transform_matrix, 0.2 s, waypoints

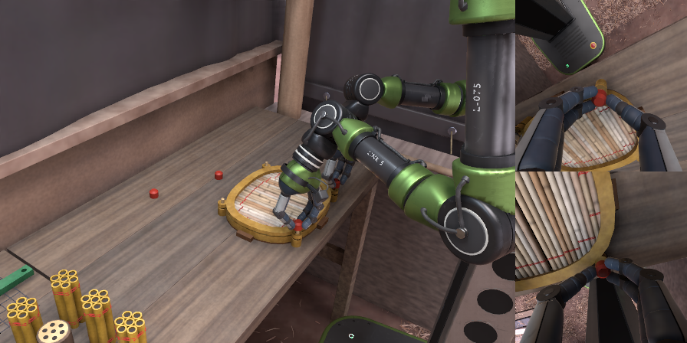R 271 -59 63, 0 -8 -100, -25 -96 8, 11, tips 0 -14 144, 12 14 146, -12 14 146. L 294 147 64, -4 -4 -100, 64 77 -6, 11, tips 0 14 144, 12 -13 146, -12 -15 146. Base. Camera 63 909 675, 34 -78 -53, -90 -43 5
right matrix: 0.968 -0.251 -0.005 0.271 -0.250 -0.964 -0.084 -0.059 0.017 0.083 -0.996 0.063; gripper: 0.011; thumb: 0.000 -0.014 0.144; index: 0.012 0.014 0.146; middle: -0.012 0.014 0.146
left matrix: -0.768 0.639 -0.036 0.294 0.640 0.767 -0.041 0.147 0.002 -0.055 -0.998 0.064; gripper: 0.011; thumb: 0.000 0.014 0.144; index: 0.012 -0.013 0.146; middle: -0.012 -0.015 0.146
base: 0.000 0.000 0.000

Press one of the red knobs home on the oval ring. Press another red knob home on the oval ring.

right matrix: 0.968 -0.251 -0.005 0.271 -0.250 -0.964 -0.084 -0.060 0.017 0.083 -0.996 0.059; gripper: 0.000; thumb: 0.000 -0.002 0.139; index: 0.012 0.004 0.142; middle: -0.012 0.001 0.140
left matrix: -0.768 0.639 -0.036 0.294 0.640 0.767 -0.041 0.148 0.002 -0.055 -0.998 0.061; gripper: 0.000; thumb: 0.000 0.002 0.139; index: 0.012 -0.003 0.141; middle: -0.012 -0.002 0.141
